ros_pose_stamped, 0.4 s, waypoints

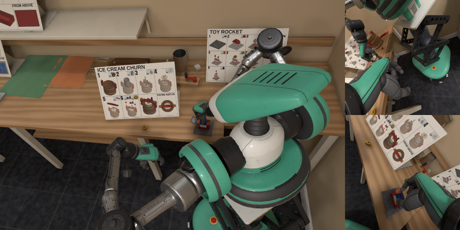R 378 11 93, 0 0 -100, 100 1 0, 12, tips 15 28 125, 16 66 126, 6 43 74, -10 41 66, -21 40 59. L 275 316 121, 0 0 -100, 26 97 0, 29, tips 15 -16 124, 15 -77 125, 6 -43 74, -10 -40 66, -22 -39 59. Base. Camera -219 371 1076, 57 -21 -79, -49 -86 -12
right_pose: {position: {x: 0.3782, y: 0.0108, z: 0.0926}, orientation: {x: -0.703, y: -0.711, z: 0.000, w: 0.001}}
right_gripper: {position: 0.0122}
right_thumb: {thumb_x: 0.0151, thumb_y: 0.0275, thumb_z: 0.1246}
right_index: {index_x: 0.0155, index_y: 0.0661, index_z: 0.1257}
right_middle: {middle_x: 0.0062, middle_y: 0.0433, middle_z: 0.0740}
right_ring: {ring_x: -0.0099, ring_y: 0.0406, ring_z: 0.0656}
right_little: {little_x: -0.0212, little_y: 0.0396, little_z: 0.0590}
left_pose: {position: {x: 0.2750, y: 0.3164, z: 0.1213}, orientation: {x: 0.131, y: 0.991, z: -0.001, w: 0.001}}
left_gripper: {position: 0.0292}
left_thumb: {thumb_x: 0.0151, thumb_y: -0.0159, thumb_z: 0.1242}
left_index: {index_x: 0.0148, index_y: -0.0770, index_z: 0.1254}
left_middle: {middle_x: 0.0064, middle_y: -0.0432, middle_z: 0.0738}
left_ring: {ring_x: -0.0096, ring_y: -0.0399, ring_z: 0.0658}
left_little: {little_x: -0.0216, little_y: -0.0393, little_z: 0.0593}
base: {forward: 0.0000, left: 0.0000, turn_left: 0.000}

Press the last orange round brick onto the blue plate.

right_pose: {position: {x: 0.3780, y: 0.0119, z: 0.0852}, orientation: {x: -0.703, y: -0.711, z: 0.000, w: 0.000}}
right_thumb: {thumb_x: 0.0151, thumb_y: 0.0274, thumb_z: 0.1246}
right_index: {index_x: 0.0153, index_y: 0.0660, index_z: 0.1257}
right_middle: {middle_x: 0.0061, middle_y: 0.0434, middle_z: 0.0739}
right_ring: {ring_x: -0.0099, ring_y: 0.0406, ring_z: 0.0655}
right_little: {little_x: -0.0209, little_y: 0.0396, little_z: 0.0591}
left_pose: {position: {x: 0.2750, y: 0.3163, z: 0.1213}, orientation: {x: 0.131, y: 0.991, z: -0.001, w: 0.001}}
left_gripper: {position: 0.0296}
left_thumb: {thumb_x: 0.0150, thumb_y: -0.0160, thumb_z: 0.1242}
left_index: {index_x: 0.0148, index_y: -0.0769, index_z: 0.1254}
left_middle: {middle_x: 0.0064, middle_y: -0.0441, middle_z: 0.0732}
left_ring: {ring_x: -0.0097, ring_y: -0.0398, ring_z: 0.0658}
left_little: {little_x: -0.0213, little_y: -0.0392, little_z: 0.0588}
base: {forward: 0.0000, left: -0.0001, turn_left: 0.000}
